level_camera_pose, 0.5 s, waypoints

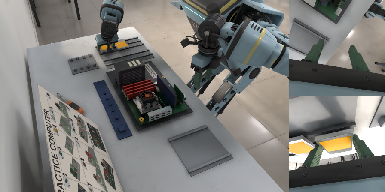R -231 700 1209, -24 82 52, -91 -1 -40, 69. L 203 551 701, 0 100 0, 72 0 69, 60. Base. Camera 732, -1 66 75, 100 2 0
R442675552476582552409499460069 L551638425500600500572500569060 B500500500

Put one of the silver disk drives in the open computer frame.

R442672553476582552409499460058
